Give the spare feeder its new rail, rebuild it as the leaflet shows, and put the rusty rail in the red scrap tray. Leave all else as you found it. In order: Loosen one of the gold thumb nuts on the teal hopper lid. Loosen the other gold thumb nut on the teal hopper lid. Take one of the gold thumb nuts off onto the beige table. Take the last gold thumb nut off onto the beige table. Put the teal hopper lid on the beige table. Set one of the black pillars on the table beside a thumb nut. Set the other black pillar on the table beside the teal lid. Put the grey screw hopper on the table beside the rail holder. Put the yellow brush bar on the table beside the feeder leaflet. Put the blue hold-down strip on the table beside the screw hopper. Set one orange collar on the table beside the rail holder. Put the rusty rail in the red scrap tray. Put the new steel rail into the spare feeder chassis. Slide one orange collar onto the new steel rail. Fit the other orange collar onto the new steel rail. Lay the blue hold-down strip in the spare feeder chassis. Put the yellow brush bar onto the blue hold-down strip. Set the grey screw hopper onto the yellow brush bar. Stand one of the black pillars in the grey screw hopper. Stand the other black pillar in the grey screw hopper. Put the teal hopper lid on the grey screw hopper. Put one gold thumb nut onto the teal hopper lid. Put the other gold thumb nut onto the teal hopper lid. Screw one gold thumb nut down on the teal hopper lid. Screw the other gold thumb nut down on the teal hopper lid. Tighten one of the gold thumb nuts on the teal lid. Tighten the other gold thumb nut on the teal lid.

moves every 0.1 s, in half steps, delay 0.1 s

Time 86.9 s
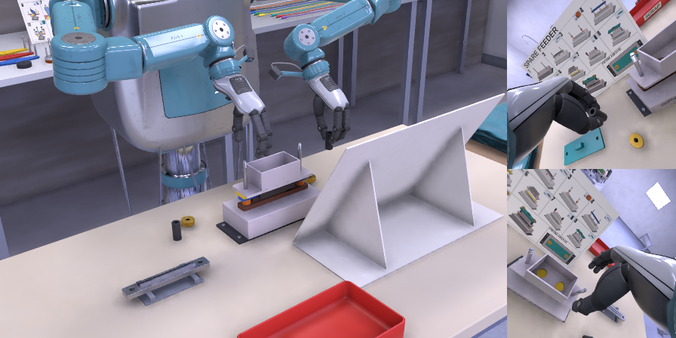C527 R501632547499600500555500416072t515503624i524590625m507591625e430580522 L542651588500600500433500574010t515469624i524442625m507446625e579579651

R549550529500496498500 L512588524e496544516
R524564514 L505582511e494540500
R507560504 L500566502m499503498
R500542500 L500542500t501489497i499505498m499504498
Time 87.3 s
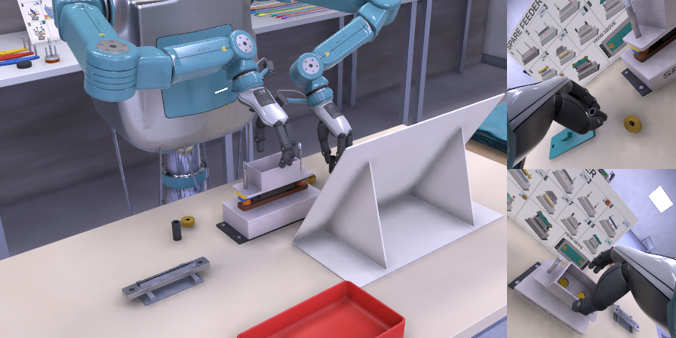C527 R508643551500600500556500417072t515503624i524590625m507591625e437587526 L544668591501600500433500574010t515469624i524442625m507446625e578588652

R498524500 L500522500t501490498m499503499
hold
L500502500
R500500498 Lt501491497
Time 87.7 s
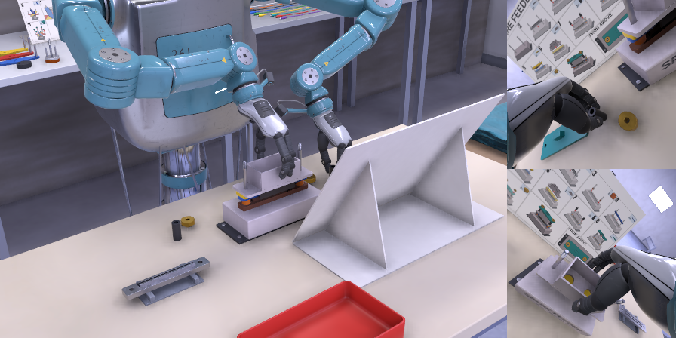C527 R507646551500600500556500417072t515503624i524590625m507591625e436589526 L544671591501600500433501574010t515468624i524442625m506446625e577590652

L500500500
Rt500503500i500496500m500497500 Lt500493498i499504499m500503499
Rt500505500i500494500m500495500 Lt500498500i500501500m500501500
Ri500494500 Lt500501500i500499500m500499500
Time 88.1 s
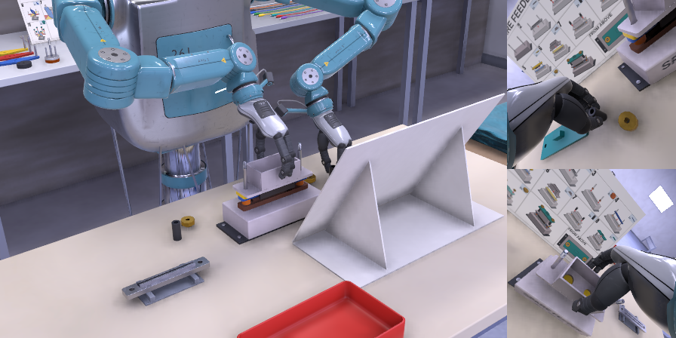C527 R507646551500600500556500417067t515505624i524587625m507588625e436589526 L544671591500600500433501574010t515469624i524441625m506446626e577590652

Rt500505500i500494500m500495500 Lt500501500i500499500m500498500
Rt500504500i500494500m500495500 Lt500502500i500498500m500498500
Rt500504500i500495500m500495500 Lt500502500i500497500m500497500
Rt500504500i500495500m500495500 Lt500505500i500494500m500493500
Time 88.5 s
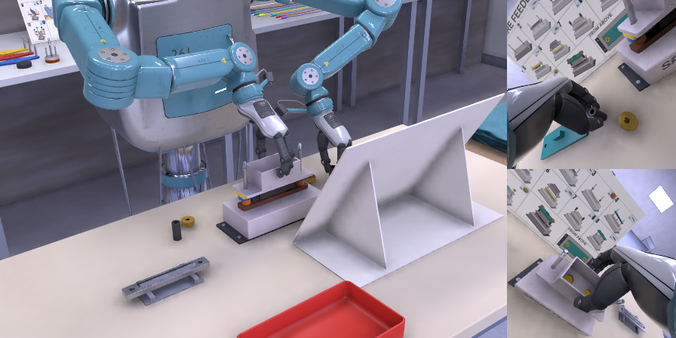C527 R507646551500600500556500417057t516510624i524581625m507582626e436589526 L544671591500600500433500574015t515471624i524439625m506444626e577590652

Rt500499500i501500500m500495500 Lt500510500i500489500m500484500
Ri500501500m500495500 Lt500514500i500484500m500480500
Rt500506500i500498500m500498499 Lm500484500
Rt500514499i499494500m500496499 Lt500506500
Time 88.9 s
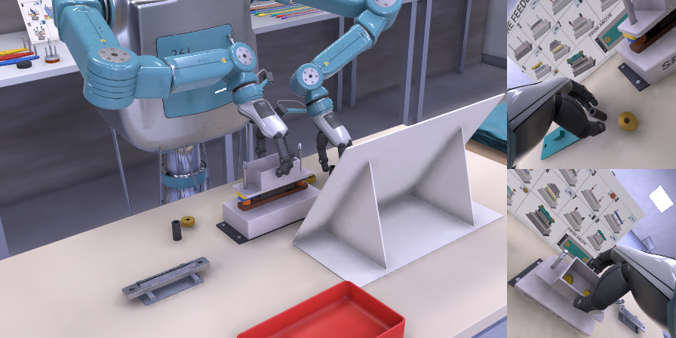C527 R507646551500600500556500417056t516509624i524580625m507579626e436589526 L544671591500600500433500574044t515483624i524424625m506424626e577590652

Rt501519498i499492499m500494498
hold
Rt501517498i499491499m499491498
R500496500
R500482500
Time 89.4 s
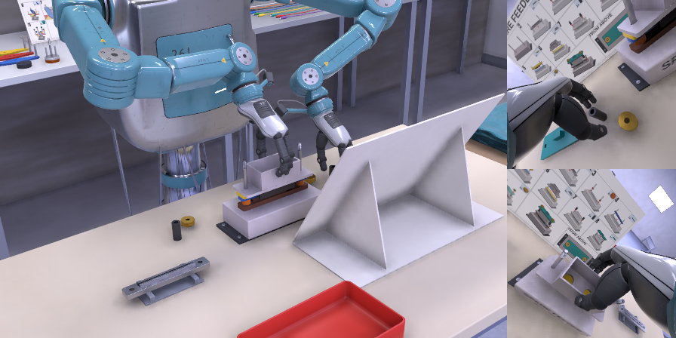C527 R507646551500600500556500417053t515512624i523579625m506580625e436589526 L544671591500600500433500574049t515485624i524422625m506421626e577590652

R500464500
R500450500
R500444500e505466497
R500442500e505464497
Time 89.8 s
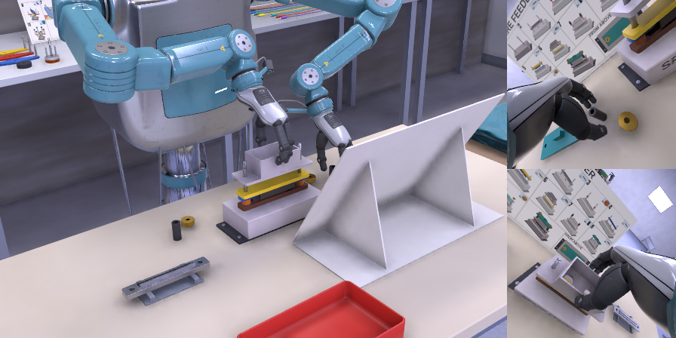C527 R507637551500600500556500417053t516512624i523579625m506579625e436584525 L544671591500600500433500574049t515485624i524422625m506421626e577590652

R500446502e503468497 L500494500
R500456500 L500466500
R500466498 L497434497
R487476491 L489412482500502500500e508456492
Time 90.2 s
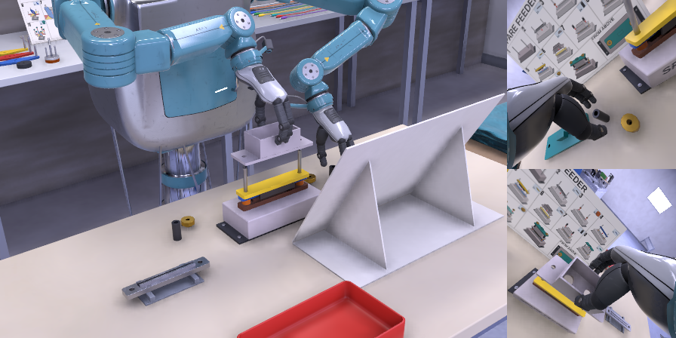C527 R507627551500600500556500417053t516512624i523579625m506579625e436578524 L544664591500600500433501574049t515485624i524422625m506421626e578586653

R471484483 L480406464500504500500e504450468
R448492468 L472408447500506500500e495452448
R431498458 L466414439500506500500e490454438
R419500450 L463418435502506500500
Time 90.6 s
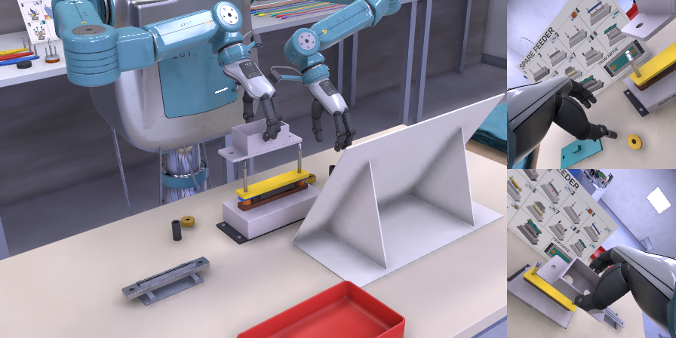C527 R497625544500600500556499417053t516512624i523579625m506579625e425577520 L538644581500600499436501576049t515485624i524421625m506421626e578576644

R414500448 L458424432502506500500
R414500446t500517498i500491499 L445444429500508500500
R414500448e384490499 L430466429500508500500e456480408
R412504448e383490509 L420484430500506500500e444490403
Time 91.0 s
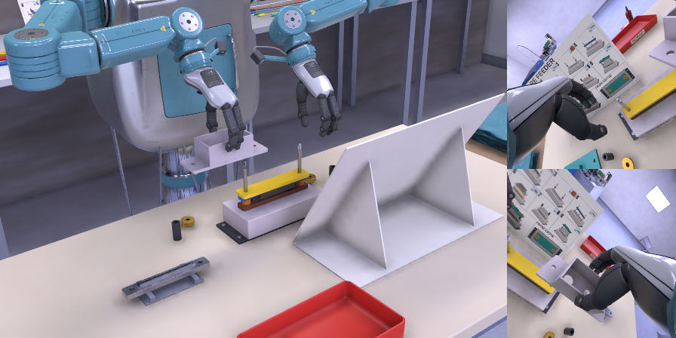C527 R479625533500600500557500418053t515512624i524579625m506579625e400576518 L527632566500600500440500580049t515485624i524421625m506421626e571570626

R412510448e381496520 L416496431498506500500e437502409
R414526454e386504531 L418516436498506500500e438514419
R418538461500500502500e392508538 L430534444498506500500
R421550464e402508544 L459564467
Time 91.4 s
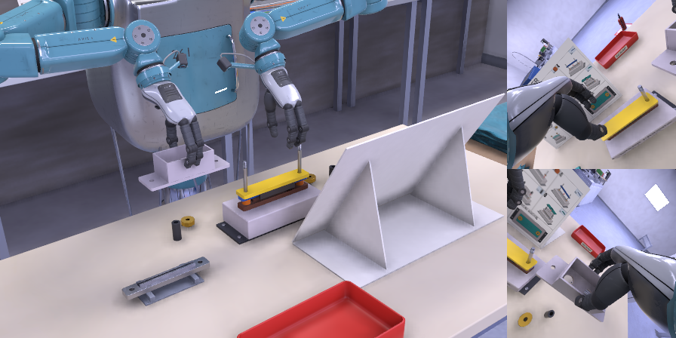C527 R460630523500600500557500418053t515512624i524579625m506580625e375576524 L510635552500600500443500582049t515485624i524421625m506421626e558572608

R423556466 L487592489
R424558468 L500594500
R422556468 L500576502
R422558468 L500548500
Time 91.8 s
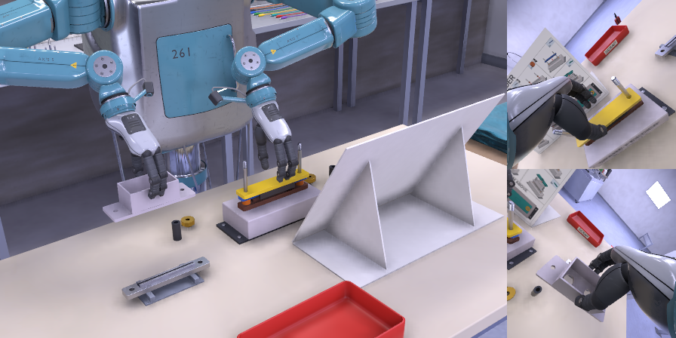C527 R444642516500600500557500418053t515512624i524579625m506580625e358577535 L508653551500600500443500583049t515485624i524421625m506421626e555583606

R429564471 L500524500
R447574478 L502508500500500500500
R467584486
R486580493
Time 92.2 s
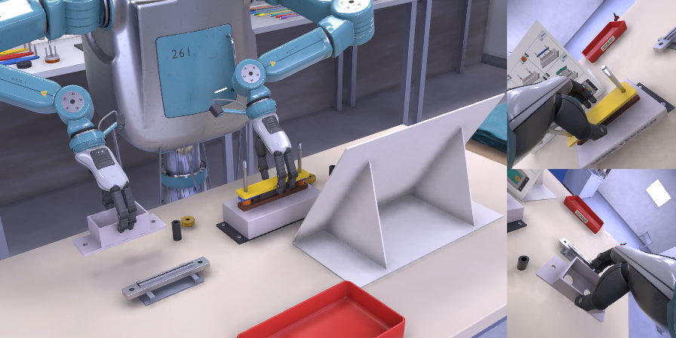C527 R432658511500600500557501418053t515512624i524579625m506580625e352578540 L508656551500600500444500583049t515485624i524421625m506421626e554585606

R496566499
R500542500 L500500502
R500522500
hold
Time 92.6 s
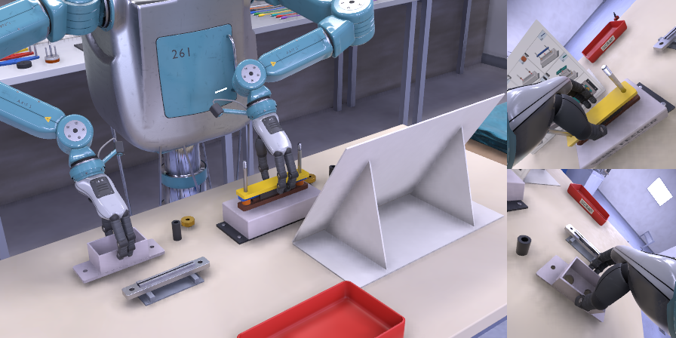C527 R432668511500600500557500418053t515512624i524579625m506580625e355582538 L508656551500600500444500583049t515485624i524421625m506421626e555585607

hold
hold
R500500500t500508499i500495499m500496499 Lt500494500i500505500m501506500
Rt499500500i500499500m500499500
Rt500499500i500501500m500501500
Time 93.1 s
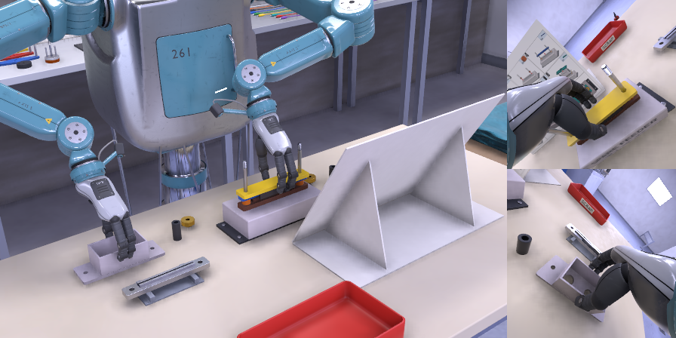C527 R431668511500600500556500417054t515510624i524579625m506580625e355582538 L508656551500600500444500583042t515482624i524425625m507426626e555585607

Rt500499500i500502500m500502500 Lt500495500i500504500m500506500
Rt500499500i500503500m500503500 Li500504500m500506500
Rt500498500i500503500m500503500 Lt500496500i500504500m500506500
Rt500495500i500506500m500506500 Lt500501500i500504501m500506500
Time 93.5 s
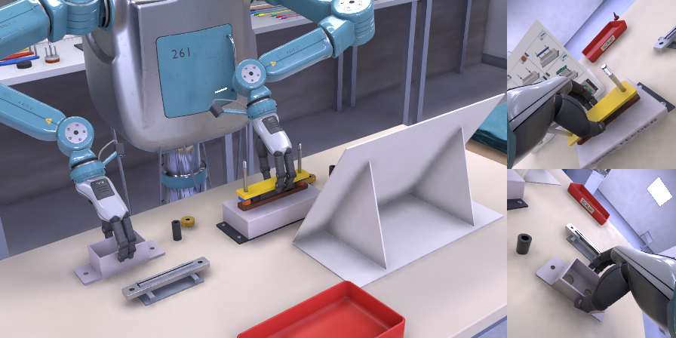C527 R431668511500600500556500417059t515508624i524582625m506583625e355582538 L508656551500600500444500583033t515478625i524429625m507431626e555585607

Rt501497500 Li500504500m500501499
Ri500504500 Li500505500
Li500506500
Lt501496499i500501499m499503499
Lt501489498i499504499m499506499
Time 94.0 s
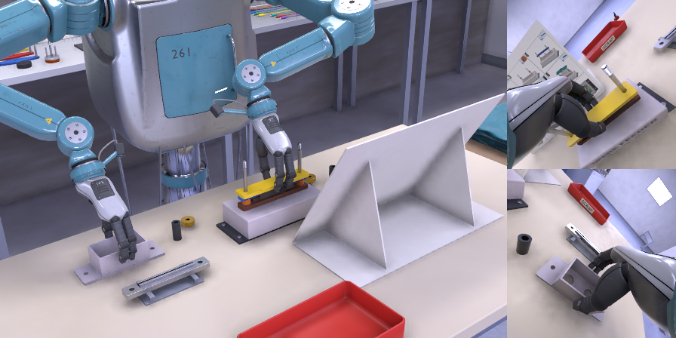C527 R432668511500600500556500417067t515506624i524587625m506587625e355582538 L508656551500600500444500583032t515479624i524433626m506433625e555585607

Lt501484497i499506498m499508498
Lt501483497i499508498m500508498
L500490500i499508498
L500474500m500508497e503478497
L500458500t501484496e506470499
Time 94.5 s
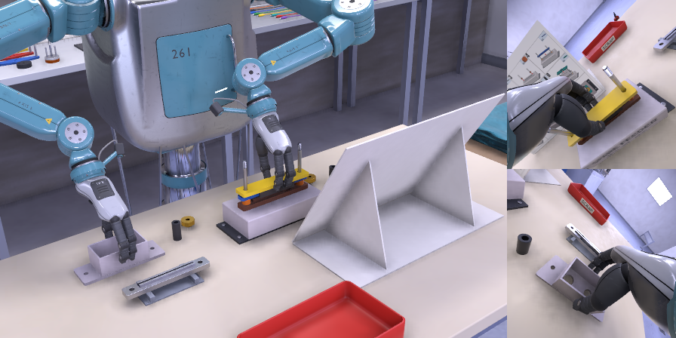C527 R432668511500600500556500417067t515506624i524587625m506587625e355582538 L508654551500600500444500583029t515477624i524433625m507433625e555584606

L500448500e506468500
L500442500e506464500
L500442500
R502482501 L500442498
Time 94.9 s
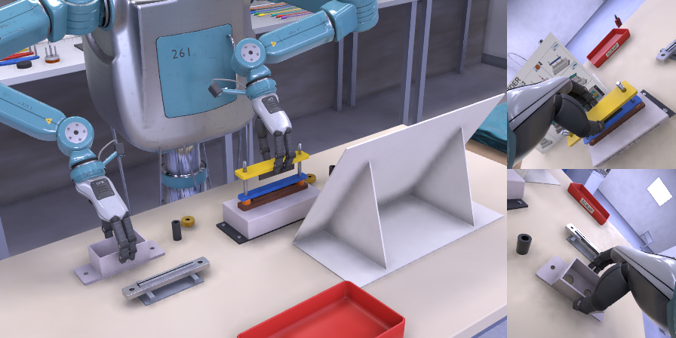C527 R431668511500600500556500417067t515506624i524587625m506587625e355582538 L508642551500600500444501583029t515477624i524433625m507433625e556576607

R507448502 L500444498
R526428512 L500452502
R552428526 L500464502
R575438536500500500500e544502462 L507474504
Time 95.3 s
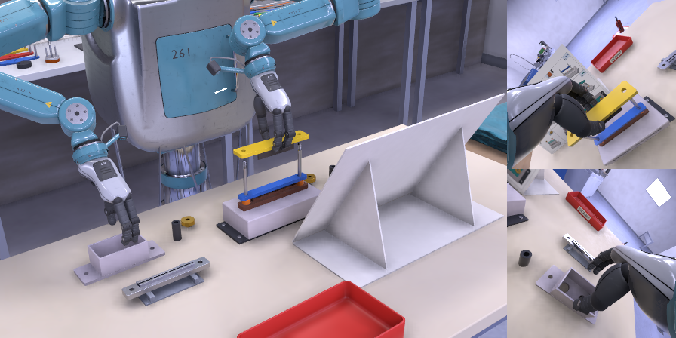C527 R437655514500600500556500417067t515506624i524587625m506587625e355580538 L508632551500600500444501583029t515477624i524433625m507433625e557571607

R587446540e565506448 L521482509
R589450543e581510444 L539488523
R590452545e592512448 L561494536e547488554
R589450543e601506451 L575498545e556488572
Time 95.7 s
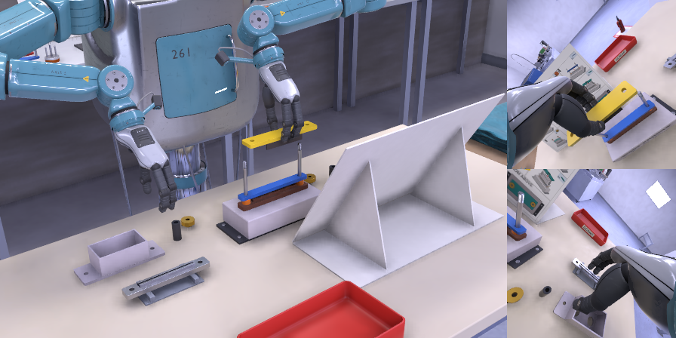C527 R456644523500600500556500417067t515506624i524587625m506587625e371582526 L516629555500600500444501583029t515477624i524433625m507433625e564569614

R591450543e611500457 L585500549e559494586
R592454545e617498464 L588502552e553498596
R592458547e621496473 L588500552e547496602
R593466549e624496485 L588502552e539498606
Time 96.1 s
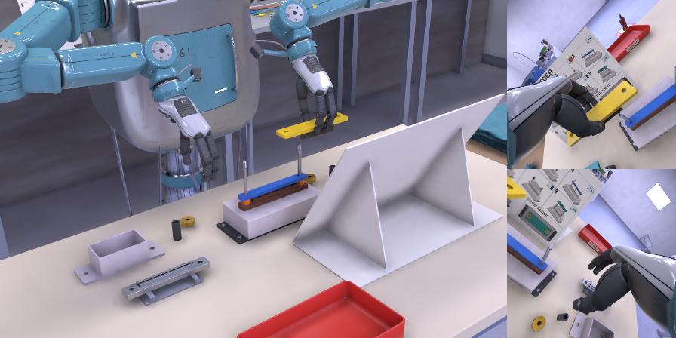C527 R475634533500600500556500417067t515506624i524587625m506587625e396581519 L534629566500600499444501583029t515477624i524433625m507433625e575568635

R593478550e625500497 L587506550e532502608
R594490554e624506510 L588516546
R595496556e620508519 L585532542
R590510551e606512527 L582544537
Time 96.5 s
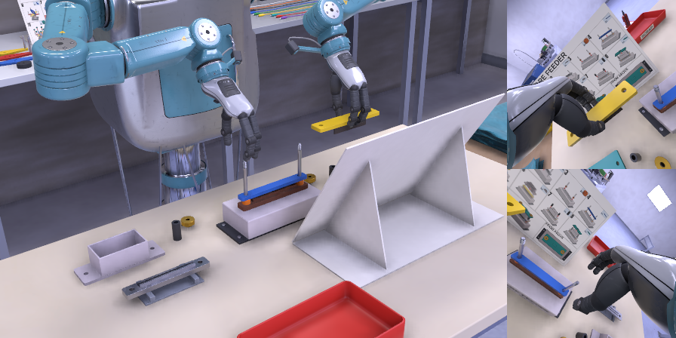C527 R496631544499600500556500417067t515506624i524587625m506587625e423582520 L553633576500600499444501583029t515477624i524433625m507433625e580569656

R577532544e586522532 L579552534
R554560532e554534527 L578556532
R524588514e519548520 L576558532
R504596501e497552513 L576558532
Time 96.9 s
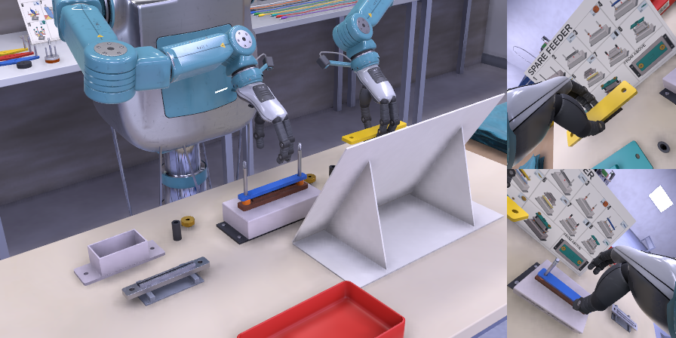C527 R508643551499600500556500417067t515506624i524587625m506587625e436589526 L570645583500600500444500583029t515477624i524433625m507433625e580573670

R498588499e492546510 L576560530
R498564500e494532508 L564568525
R498536500 L544580518
R498516499 L523582511
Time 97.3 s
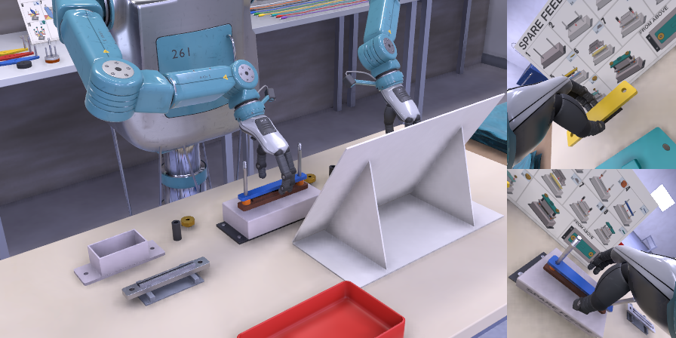C527 R508657551500600500556500417067t515506624i524587625m506587625e436596528 L584660589500600500444500583029t515477624i524433625m507433625e579578674

L507574504
L502554500
L500530498
L500512500
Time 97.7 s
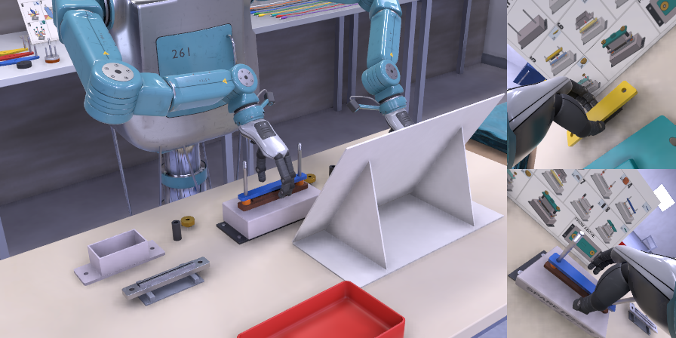C527 R507658551500600500556500417067t515506624i524587625m506587625e435596528 L585672589500600500444500583029t515477624i524433625m507433625e579583670

L500504500
hold
hold
Rt500504500i500497500m500497500 Lt500488498i499506499m500507498
Rt500506500i500494500m500495500 Lt500496499i500502499m500502499
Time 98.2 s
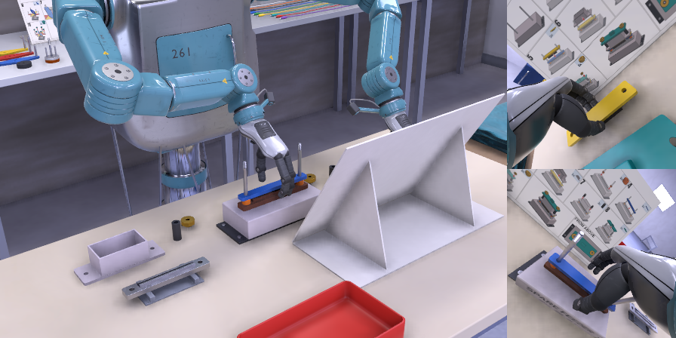C527 R507658551500600500556500417066t515506624i524587625m506587625e435596528 L585672589500600500444501583029t515477624i524433625m507433625e579584670

Lt500501500i500499500m500499500
Rt500505500i500495500m500495500 Lt500501500i500498500
Rt500504500i500495500m500495500 Lt500501500i500498500m500498500
Rt500504500i500495500m500495500 Lt500502500i500497500m500498500
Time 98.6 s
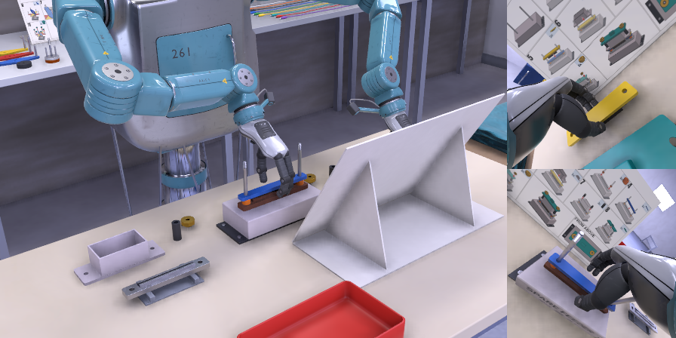C527 R507658551500600500556500417053t516513624i524580625m506581625e435596528 L585672589500600500444501583033t515480625i524431625m507432625e579584670

Rt499504500i500495500m500495500 Lt500505500i500493500m500492500
Rt499504500i500495500m500495500
Rt500504500i500495500m500495500 Lt500502500m500495500
Rt500504500i500495500m500495500 Lt500499500
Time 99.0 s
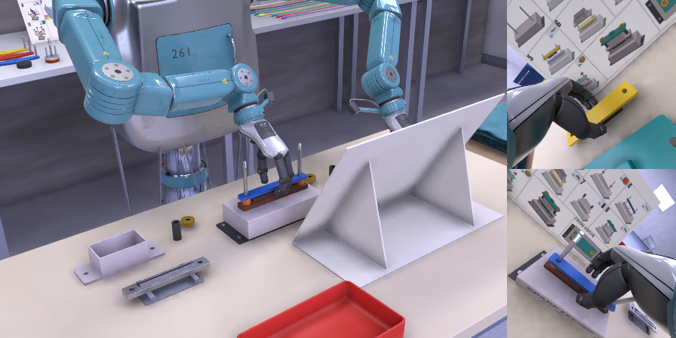C527 R507658551500600500556500417042t515517624i524574625m506575625e435596528 L585672589500600500444501583044t515484625i524425626m507424625e579583670

Rt500504500i500495500m500495500
Rt500504500i500495500m500495500
Rt500504500i500495500m500495500
Rt500504500i500495500m500495500
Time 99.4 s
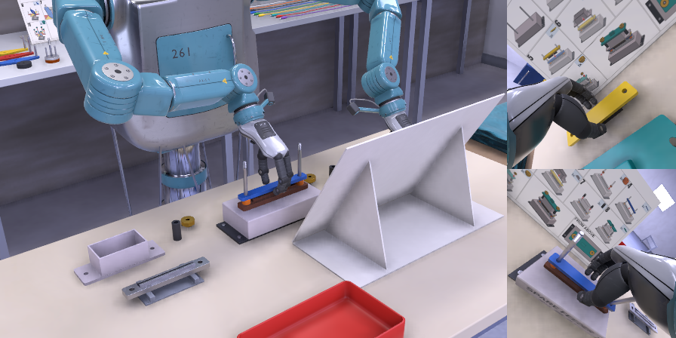C527 R507658551500600500556500417032t515521624i524568625m506569625e435596528 L585672589500600500444501583043t515482625i524425626m507424625e579583670

Rt500504500i500495500m500495500
Rt500504500i500495500m500495500
Rt500505500i500495500m500495500
Rt500505500i500495500m500495500
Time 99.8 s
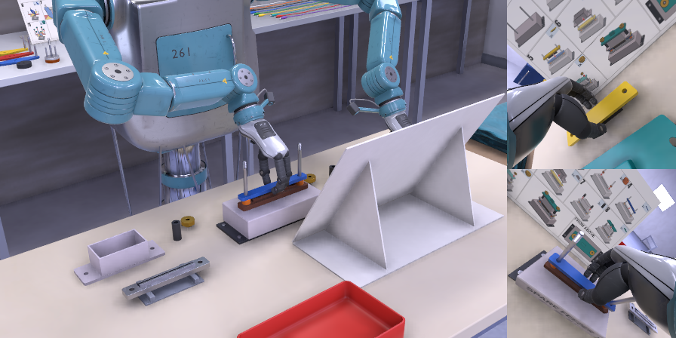C527 R507658551500600500556500417021t515526624i524562625m506563625e435596528 L585672589500600500444501583043t515482625i524425626m507424625e579583670

Rt500505500i500495500m500495500
Rt500505500i500499500m500499500
Rt500505499i499497499m500497499
Rt501511497i498495498m500495497
Rt501516495i498491497m500492496
